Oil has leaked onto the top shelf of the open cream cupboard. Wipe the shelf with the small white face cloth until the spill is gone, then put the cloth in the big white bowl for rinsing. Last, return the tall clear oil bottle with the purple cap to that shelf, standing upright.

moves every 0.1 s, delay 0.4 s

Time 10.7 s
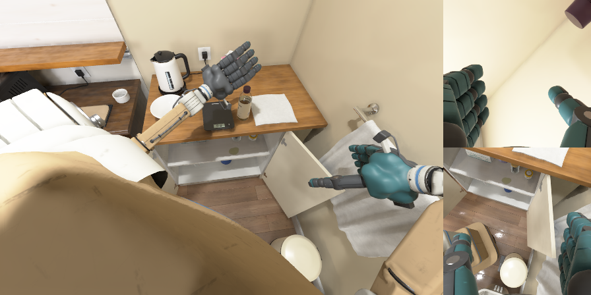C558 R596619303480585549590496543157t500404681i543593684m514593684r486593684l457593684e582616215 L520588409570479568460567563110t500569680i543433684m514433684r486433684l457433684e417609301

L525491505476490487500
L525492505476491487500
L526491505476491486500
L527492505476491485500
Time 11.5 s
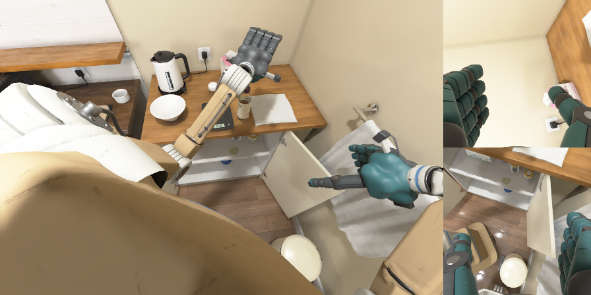C558 R596619303480585549590496543157t500404681i543593684m514593684r486593684l457593684e581616215 L541584417542518589487598486110t500569680i543433684m514433684r486433684l457433684e459615307

L527494509478491483500
L527494509479491483500
L526494509479490483500
L526494508479489483500
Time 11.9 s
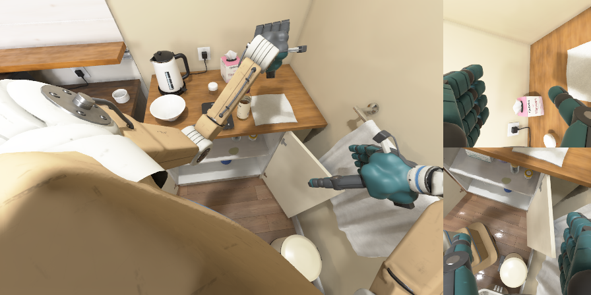C558 R595619303480585549590496543157t500404681i543593684m514593684r486593684l457593684e581616215 L553582420537540584516586452110t500569680i543433684m514433684r486433684l457433684e476606318

L526494508480489483500
L526494506480489483500
L524494505480489483500
L515496503487493488500
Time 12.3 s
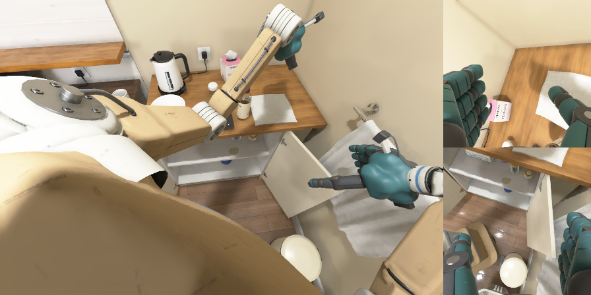C558 R595619303480585549590496543157t500404681i543593684m514593684r486593684l457593684e581616214 L565581425538556574545558433110t500569680i543433684m514433684r486433684l457433684e487592330

L504497500
hold
hold
hold
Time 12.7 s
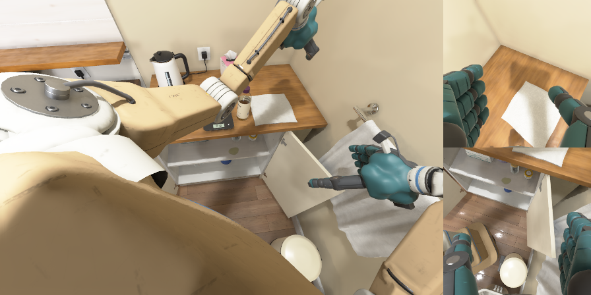C558 R595619303480585549590496543157t500404681i543593684m514593684r486593684l457593684e580616214 L577579428542567561568522430110t500569680i543433684m514433684r486433684l457433684e494577338

L499499499500500500500
hold
R500498499
R499497498
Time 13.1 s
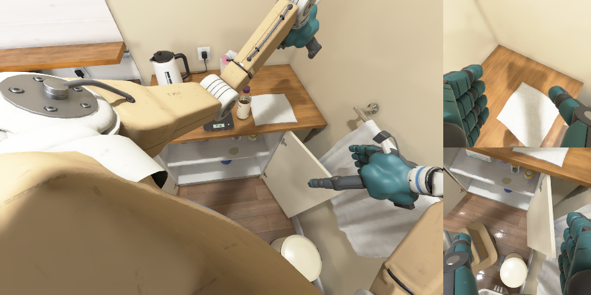C558 R595619302480585549590496543157t500404681i543593684m514593684r486593684l457593684e581616214 L577579428543567561568520430110t500569680i543433684m514433684r486433684l457433684e495576339

hold
hold
hold
R499500499
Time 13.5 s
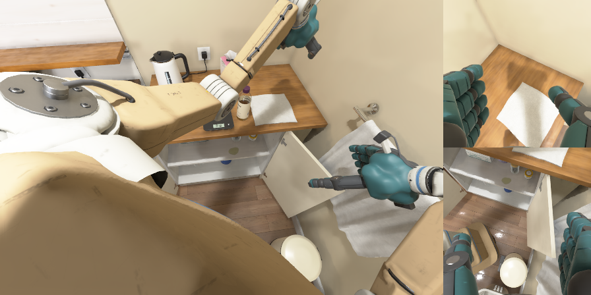C558 R595619302480585549590496543157t500404681i543593684m514593684r486593684l457593684e581616214 L577579428543567561568520430110t500569680i543433684m514433684r486433684l457433684e495576339

R499502499e502502503 L500501499e504498501
R499505499e503505503 L500505499e504502501
R499509499e503509503 L499510498e503507501
R500513500e503513503 L499513498e503511501
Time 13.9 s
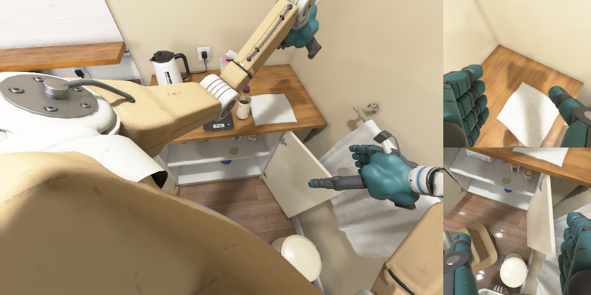C558 R595619302480585549590496543157t500404681i543593684m514593684r486593684l457593684e581616214 L577579428543567561568520430110t500569680i543433684m514433684r486433684l457433684e495576339

R499517499e503517503 L499517498e503514501
R499520499e502519502 L499519499e503517501
R499523499e500521501 L499522499e502519500
R499524499e500521501 L499523499e502519500
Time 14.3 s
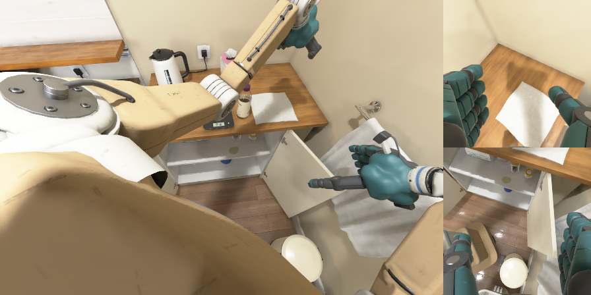C558 R595619302480585549590496543157t500404681i543593684m514593684r486593684l457593684e581615214 L577580428543567561568520430110t500569680i543433684m514433684r486433684l457433684e495575339

R499522499e501520502 L499522498e503518500
R500519499e502519502 L499519498e503517501
R500518499e503518502 L499518499e503516501
R499517499e503518503 L498517499e503516502
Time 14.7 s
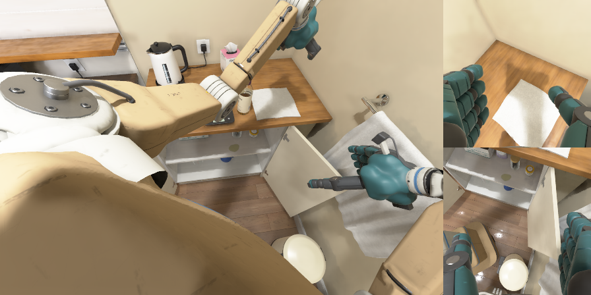C558 R595620302480585549590496543157t500404681i543593684m514593684r486593684l457593684e580615213 L577581428543567561568520430110t500569680i543433684m514433684r486433684l457433684e495575338

R499518499e503518503 L498517499e503516501
R499518499e503519503 L499517498e503516501
R499519499e503519502 L499519498e503517501
R499518499e503519503 L499518499e503516501
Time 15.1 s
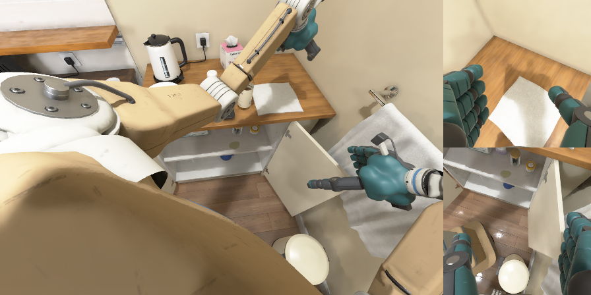C558 R595621302480585549590496543157t500404681i543593684m514593684r486593684l457593684e580615213 L577581428543567561568520430110t500569680i543433684m514433684r486433684l457433684e494576338

R499519499e503519502 L499519499e503517501
R500518499e503519502 L499518499e503516501
R500518499e503518502 L499518498e503516501
R499517499e503518503 L499517499e503516501
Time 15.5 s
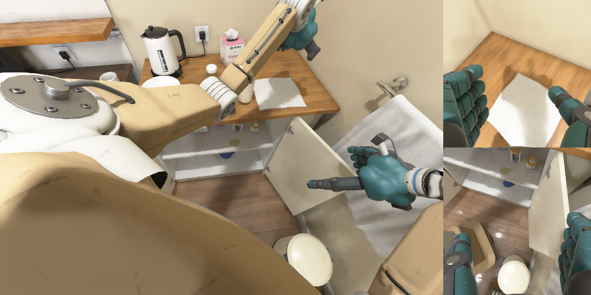C558 R595621302480585549590496543157t500404681i543593684m514593684r486593684l457593684e580615213 L577581428543567561568520430110t500569680i543433684m514433684r486433684l457433684e494576338

R499519499e502519502 L499519499e503517501
R499519499e503519502 L499519499e503517502
R499517499e504519503 L499517499e503516502
R499518499e504519503 L499517499e503517502
